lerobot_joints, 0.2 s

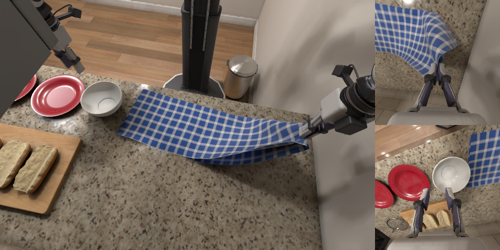R joints 136 8 97 -9 -39 17, 579 -300 194, 0 0 -100, 26 97 0, 37. L joints 125 18 63 -4 -60 -14, 672 394 221, 2 -11 -99, 2 99 -11, 3. Torso joints 796. Camera 925 139 632, -45 -8 -89, -21 98 1
{"right_j1.pos": 135.6, "right_j2.pos": 8.0, "right_j3.pos": 96.6, "right_j4.pos": -9.4, "right_j5.pos": -38.8, "right_j6.pos": 16.7, "right_grip.pos": 38, "left_j1.pos": 124.5, "left_j2.pos": 18.2, "left_j3.pos": 63.5, "left_j4.pos": -4.4, "left_j5.pos": -60.2, "left_j6.pos": -14.0, "left_grip.pos": 3, "t1.pos": 795.6}

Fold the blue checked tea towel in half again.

{"right_j1.pos": 135.7, "right_j2.pos": 8.0, "right_j3.pos": 96.7, "right_j4.pos": -9.4, "right_j5.pos": -38.8, "right_j6.pos": 16.7, "right_grip.pos": 38, "left_j1.pos": 129.0, "left_j2.pos": 15.9, "left_j3.pos": 65.3, "left_j4.pos": -4.3, "left_j5.pos": -62.2, "left_j6.pos": -11.8, "left_grip.pos": 6, "t1.pos": 795.6}
